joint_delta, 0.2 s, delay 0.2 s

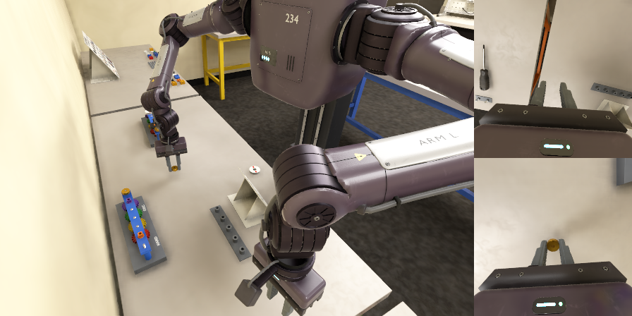R joints 48 68 -91 105 -53 -24 49, 331 -315 45, 0 0 -100, 94 -35 0, 23. L joints 87 69 -102 105 -76 -5 126, 430 343 211, 0 0 -100, 0 -100 0, 28. Torso joints 874. Base. Camera 630 475 699, -49 -63 -60, -79 61 0

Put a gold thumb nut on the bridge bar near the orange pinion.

R553501547561380511584477 L500499500498500501499500 B500500500
